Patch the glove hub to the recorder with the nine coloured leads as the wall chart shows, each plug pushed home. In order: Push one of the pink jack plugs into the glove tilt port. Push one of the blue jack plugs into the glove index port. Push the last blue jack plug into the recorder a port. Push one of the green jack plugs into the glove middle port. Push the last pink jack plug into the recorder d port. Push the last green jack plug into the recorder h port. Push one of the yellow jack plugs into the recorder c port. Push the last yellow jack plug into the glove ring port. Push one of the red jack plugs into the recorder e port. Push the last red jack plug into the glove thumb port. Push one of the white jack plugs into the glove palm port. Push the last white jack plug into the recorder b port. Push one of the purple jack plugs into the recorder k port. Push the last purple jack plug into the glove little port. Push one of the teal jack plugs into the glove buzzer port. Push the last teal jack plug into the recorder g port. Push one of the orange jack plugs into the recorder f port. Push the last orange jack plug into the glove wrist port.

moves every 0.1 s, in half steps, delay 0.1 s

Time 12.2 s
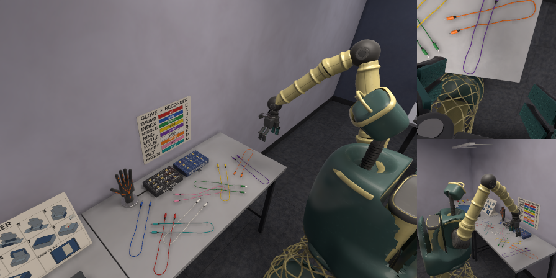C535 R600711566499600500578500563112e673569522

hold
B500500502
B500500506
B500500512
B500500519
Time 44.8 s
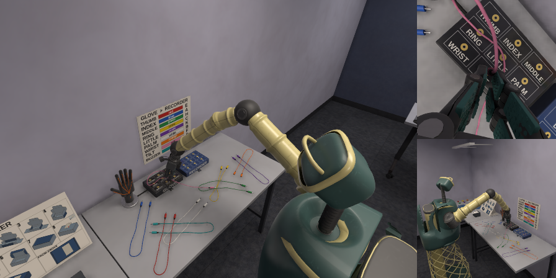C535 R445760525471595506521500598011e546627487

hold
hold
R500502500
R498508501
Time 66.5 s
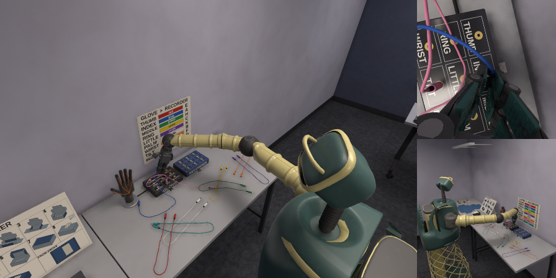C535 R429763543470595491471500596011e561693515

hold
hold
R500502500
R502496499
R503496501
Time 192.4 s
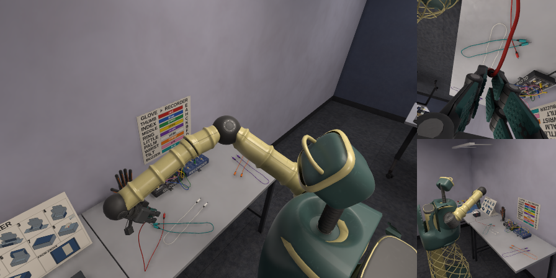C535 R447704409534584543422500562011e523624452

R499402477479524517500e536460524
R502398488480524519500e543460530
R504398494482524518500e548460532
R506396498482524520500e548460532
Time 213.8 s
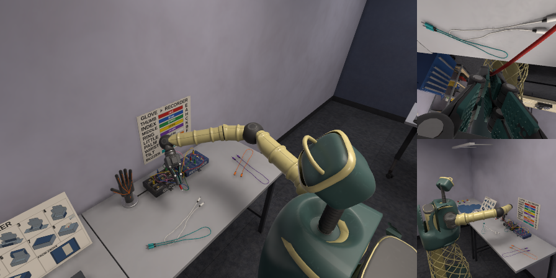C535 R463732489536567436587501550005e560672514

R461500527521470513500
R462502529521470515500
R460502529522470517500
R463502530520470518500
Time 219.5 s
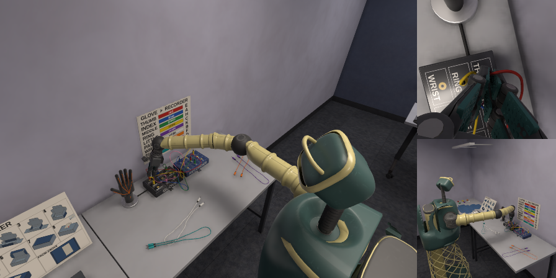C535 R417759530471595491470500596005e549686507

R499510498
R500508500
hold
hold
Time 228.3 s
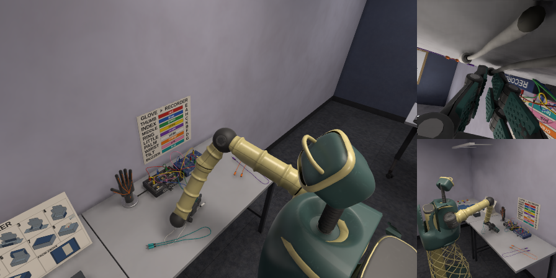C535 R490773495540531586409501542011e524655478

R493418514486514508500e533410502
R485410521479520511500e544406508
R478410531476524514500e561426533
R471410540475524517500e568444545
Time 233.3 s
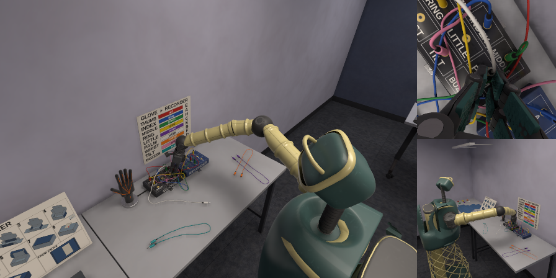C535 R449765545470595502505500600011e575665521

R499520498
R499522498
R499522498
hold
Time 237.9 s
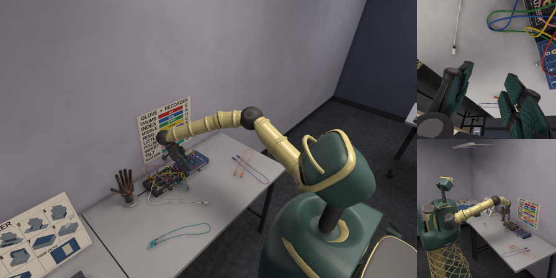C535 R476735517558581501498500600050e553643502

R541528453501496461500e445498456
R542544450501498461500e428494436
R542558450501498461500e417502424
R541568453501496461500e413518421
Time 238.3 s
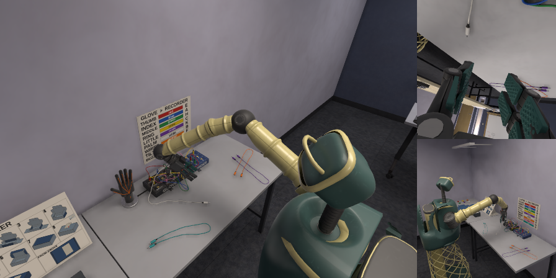C535 R484744508577564503496500600050e539643490

R539574458501496461500e425546438
R535578460502496462500e440576464
R526576468501498465500
R516568476502498469500
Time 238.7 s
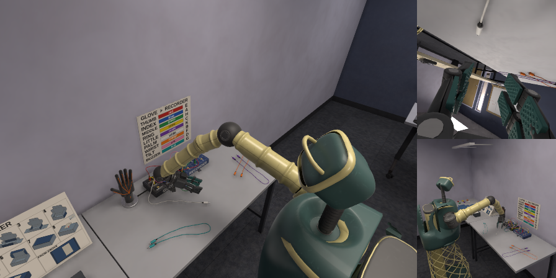C535 R492760500592540505494501600050e526657480

R508554484502498478500
R503536492501498491500
R502518499
R502506499
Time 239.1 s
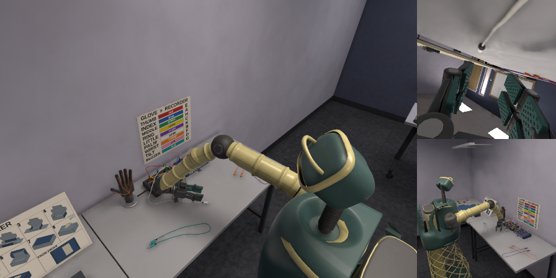C535 R493769498595530506493500600050e521668478

hold
R499500498
hold
R505504496500502500492
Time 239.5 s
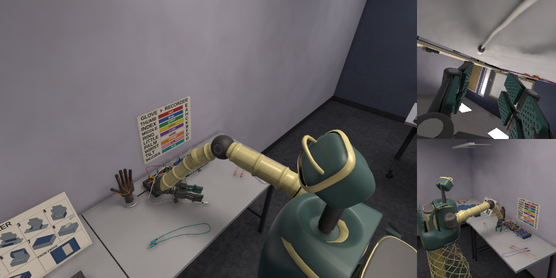C535 R493770498595530506493500600050e521668478

R512512487500508500500
R516520481500510500500
R518522480500512500500
R519520483500510500500
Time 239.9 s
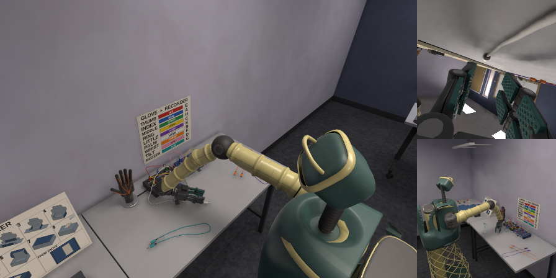C535 R496773494595530500500500600042e522669479

R520520490
R516518496
R506512500
R502506499
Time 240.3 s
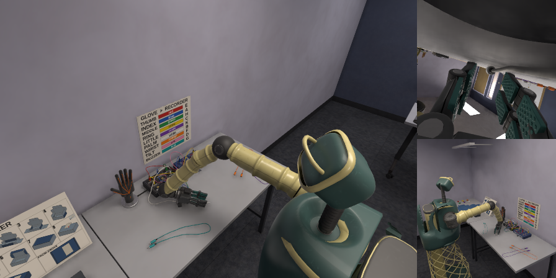C535 R499777493595530498502501600042e523671480

R500504500
hold
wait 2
R500502500500500500490
R500502500500500500490
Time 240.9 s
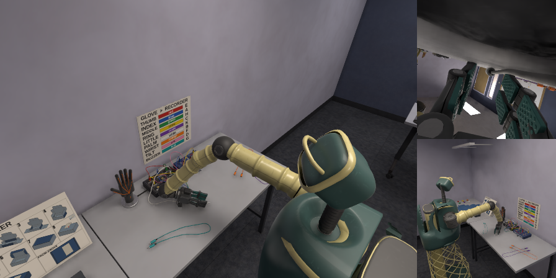C535 R499777493595530498502500600042e523671480

R500502500498500501460
hold
hold
R499502498
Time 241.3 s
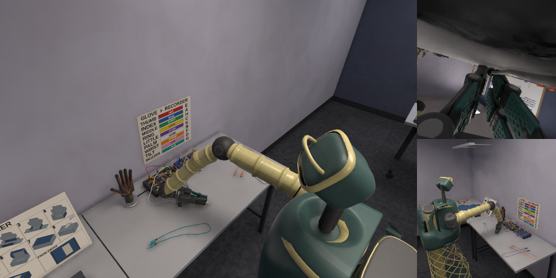C535 R499777493595530498502500600011e523671480

R499500498e505502507
R499490498
R500474500501500502500
R500446504501498508500
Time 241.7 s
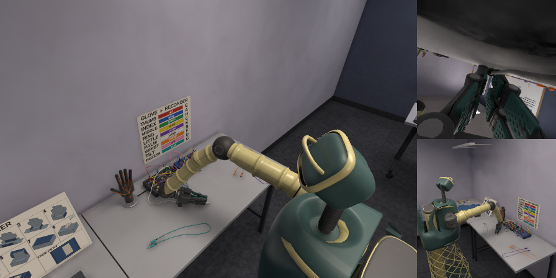C535 R499775493595530498502500600011e524669481

R500424511500498515500
R494414528500496526500e545396520
R491414547500494532500e558394526
R486418560498494533500e560406525
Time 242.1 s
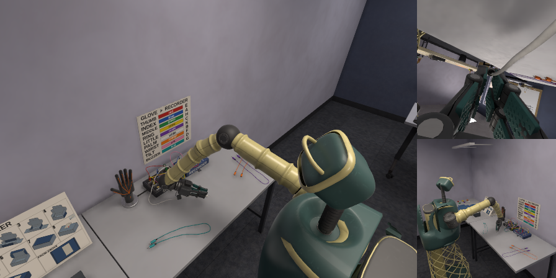C535 R498759497590544501499500600011e532647484

R481422570498494533500e560422525
R479426576500494530500e558436526
R478430578500494530500
R476438583498494531500
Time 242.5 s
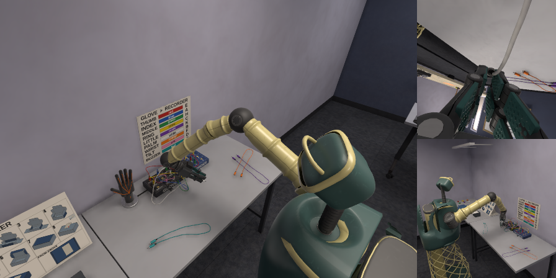C535 R494742513576564504494501600011e545632490

R477450585498494533500
R475470592497494536500e556486537
R475488597497492536500e555504544
R474502599496492536500e551516544
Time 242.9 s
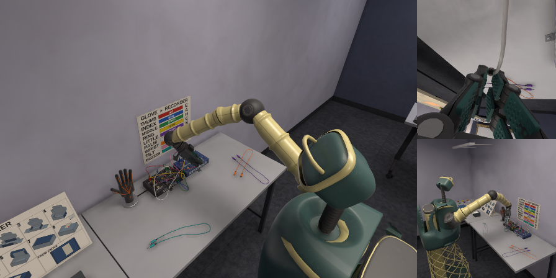C535 R488733533557582505489501599011e557629498

R472506600496492538500e549522545
R471508598496492538500e547530546
R473508598496492538500e544536545
R471510598494492539500
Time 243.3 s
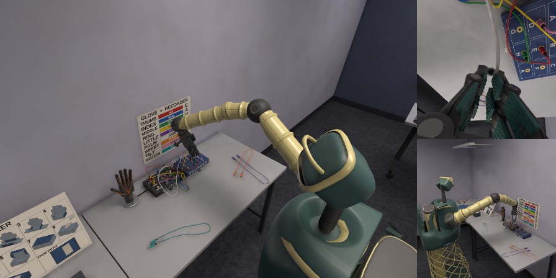C535 R481733557529596504482501598011e566636507

R471510598494494539500
R472514594494494537500
R472518589494492537500
R477532575494492537500
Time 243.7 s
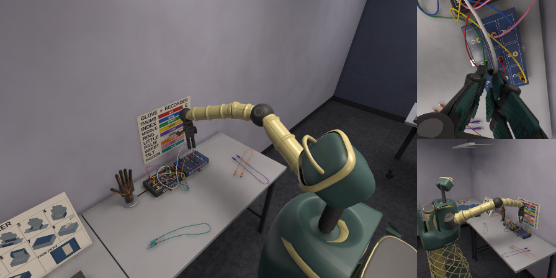C535 R476735576505600500477501597011e571649515

R483550559494494537500
R491566536493494535500
R496576517492494534500e551564535
R500576504494496522500e537560526
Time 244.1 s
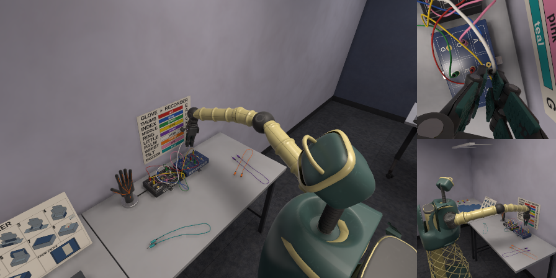C535 R472746588479597493472500596011e579663522

R502568499497498510500
R498550496
R500530496
R503512497
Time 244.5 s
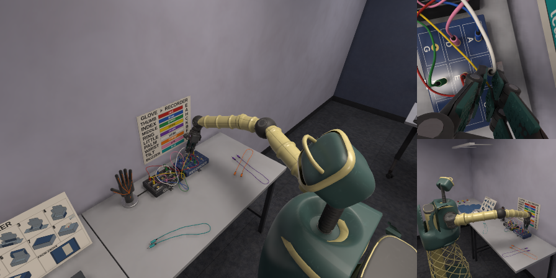C535 R472759588472595491470500596011e580670524

R501502497
hold
R497500499
hold
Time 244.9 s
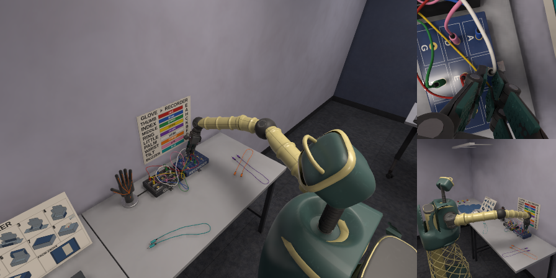C535 R472760588472596491471500596011e580670524

hold
R499502498
R499508498
R499512498
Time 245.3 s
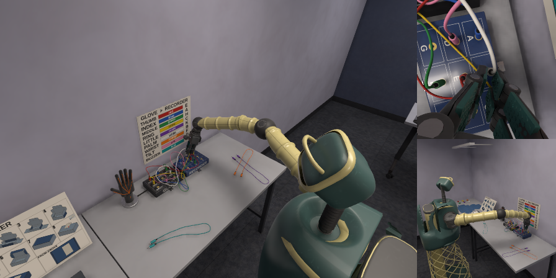C535 R472760588472596491471500596011e580671524

R499512498
R499510498
R499508498
R499508498
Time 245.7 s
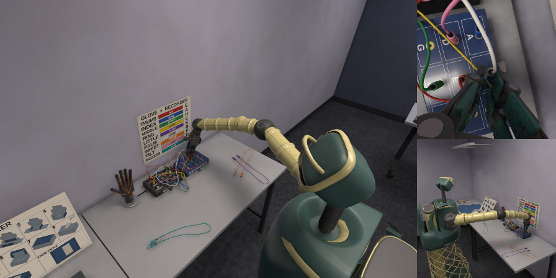C535 R472763588472596491471500596011e580672524

R499508498
hold
R499506498500500500500
hold
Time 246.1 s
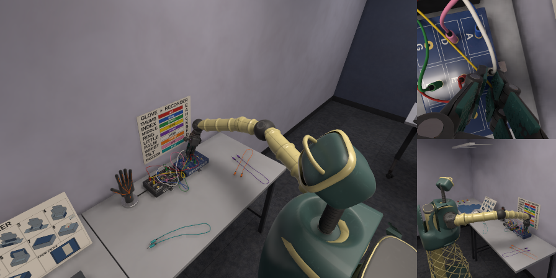C535 R472764588471595491471500596011e580672524

hold
R499502498
R499498498
R501498497
hold
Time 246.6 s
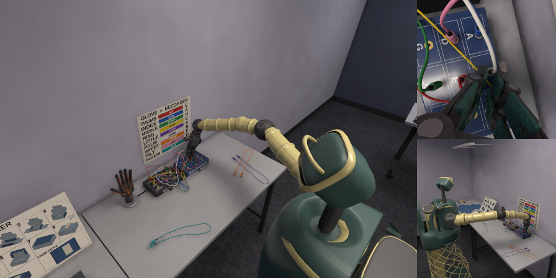C535 R472763588471595492471500596011e580672524

R501502497
R499506498
hold
R499506498
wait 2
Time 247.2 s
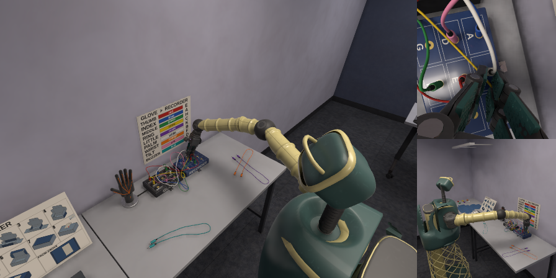C535 R472764588471595492471500596011e580672524

R500502500
R500498500
R500498500
R500498500
R500502500
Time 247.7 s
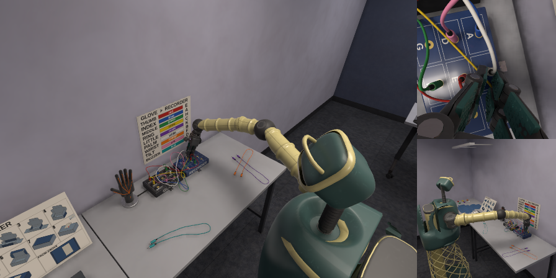C535 R473763588471595491471500596011e580672524

R498506501
hold
R500502500
hold
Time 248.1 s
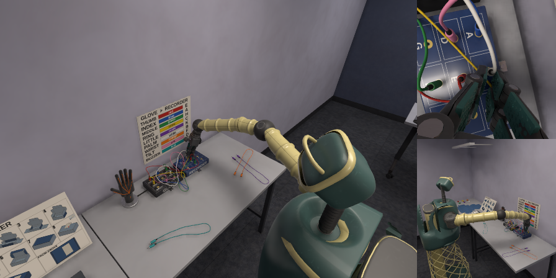C535 R473764588471595491471500596011e580673524

hold
R500508500
R500516500
R500522500
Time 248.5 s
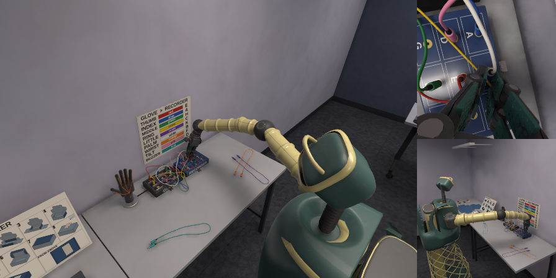C535 R473766588471595491471500596011e580674524

R500522500
R500524500
R500524500
hold
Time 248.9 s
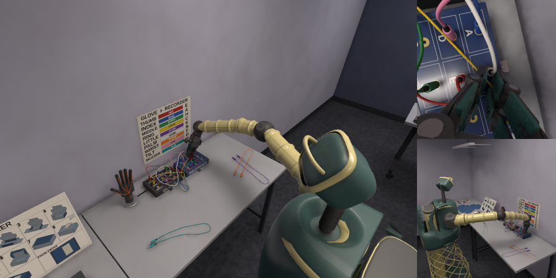C535 R473767588470595491471500596011e580675524

R500518500
R500510500
R500500500
R500498500
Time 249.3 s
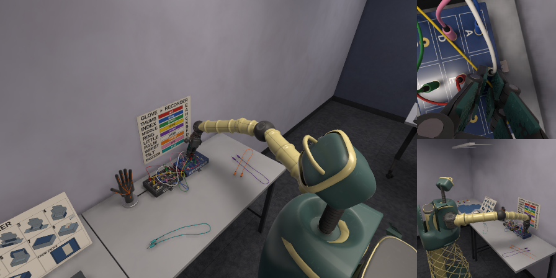C535 R473767588471595491471500596011e580674524

hold
hold
R500498500500500500515
R501498502500500500511
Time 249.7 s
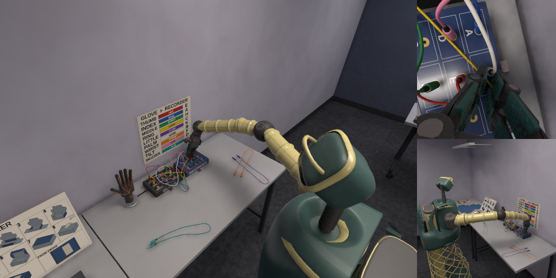C535 R473767589471595491471500596017e579674524

hold
R497500497
R497494497
R499482498
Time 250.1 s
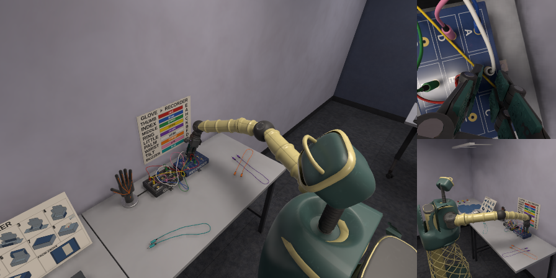C535 R472766589471595491471500596022e579674524

R499460498
R499434498e513468501
R499420498500504500500
R502414499500508500500
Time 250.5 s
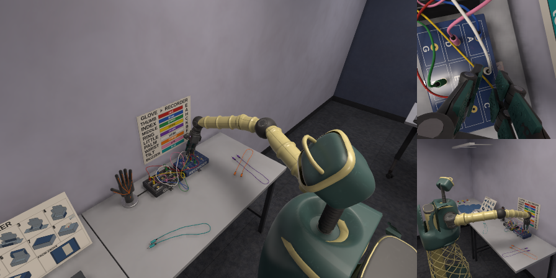C535 R472754588471595492472500596022e582667524

R504424494499516498512
R505442491499528498500
R509464490501536497500
R511480491501538497500
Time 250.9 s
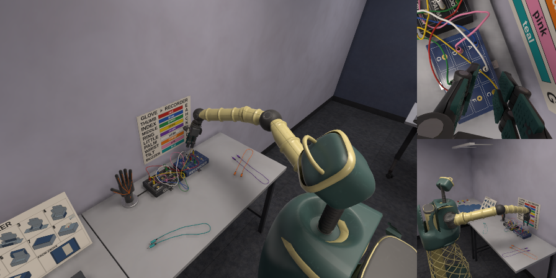C535 R474741587471596498491500600034e586654523

R513492490498536496500e515466494
R518496491498536496500
R518498491500538496500
R518496491500538496500
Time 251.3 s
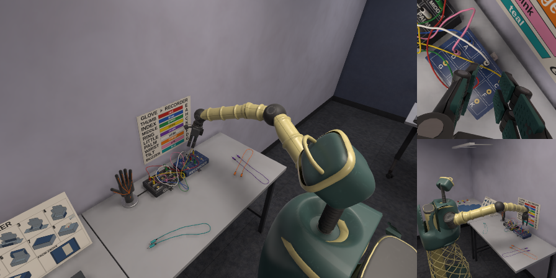C535 R478740585474596506524500597034e588645521

R517498489498536496500
R515498489498536496500
R516498491498538496500
R516498491498536494500e489474485
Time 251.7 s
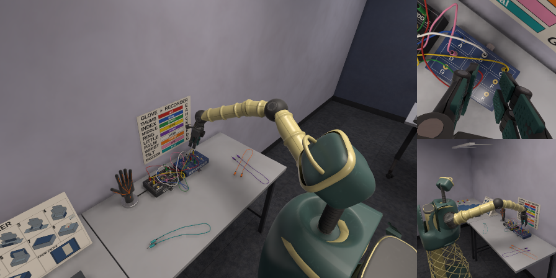C535 R481740583478597511548500588034e587637518

R514496492498536494500e488478486
R514496492498536494500
R515496494498536494500
R514498492496538495500
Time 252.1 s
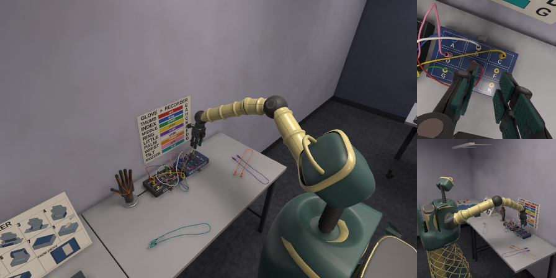C535 R485739582486598514573500569034e584632514

R512498493497538497500
R514498497497536497500
R514496497494536496500
R514496497494536496500
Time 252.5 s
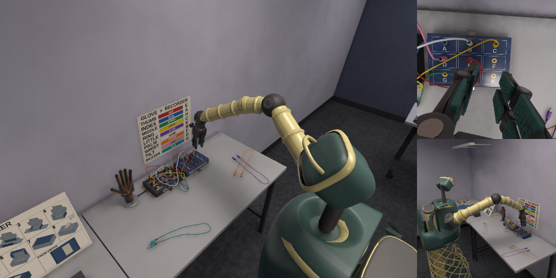C535 R488739581492599514588501548034e580629511

R514498497494536496500e488496492
R511498495494536496500e491498493
R514498498495536498500
R514498498493536499500
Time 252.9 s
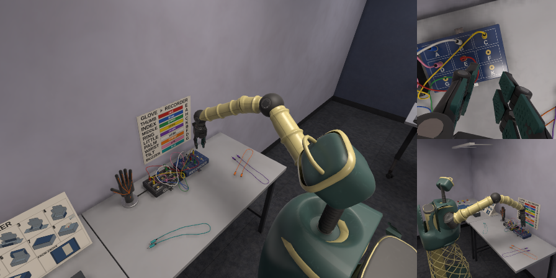C535 R491739580497599511598500522034e578628509

R513496499493538499500
R513496501493538499500
R513496501491536499500
R516498502491536499500
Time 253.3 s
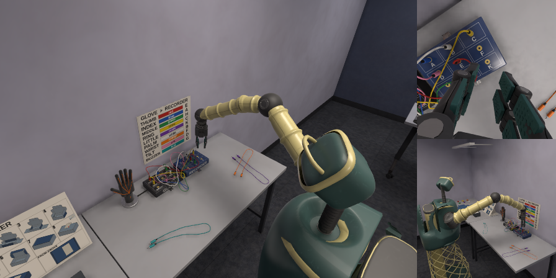C535 R494738580500600505600500493034e576628508

R517498504492536501500
R516498502490534502500
R516496502491536504500e517504510
R517498504491536504500
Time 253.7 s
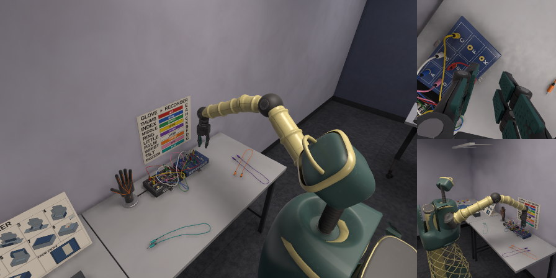C535 R498738581499600498594500466034e578628510

R519498505491534504500
R519498505491536504500
R519496505492536506516
R519494505490536508500
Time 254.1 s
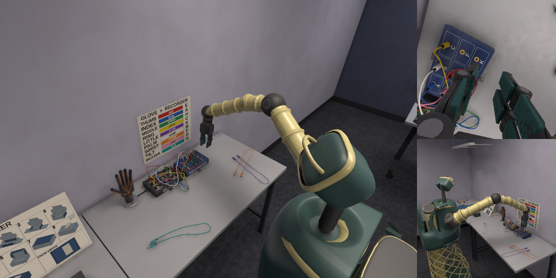C535 R502737583494599492581500441039e582628511

R522496506490534508500
R524498505492534508500
R524498505493534509500
R524494505492534512500e546492511
